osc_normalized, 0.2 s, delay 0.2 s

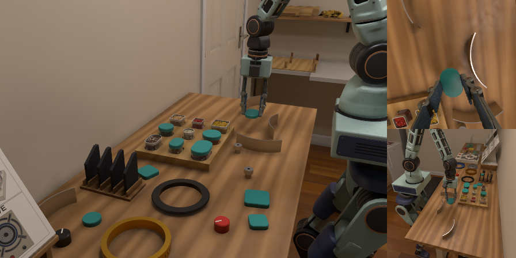R 360 -89 84, 1 0 -100, -100 -6 -1, 44. Base. Camera 149 1008 496, 33 -85 -41, -93 -37 0

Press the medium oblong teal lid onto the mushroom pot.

[0.166, 0.190, 0.005, 0.013, -0.002, -0.016, 0.50, 0.000, 0.000, 0.000]
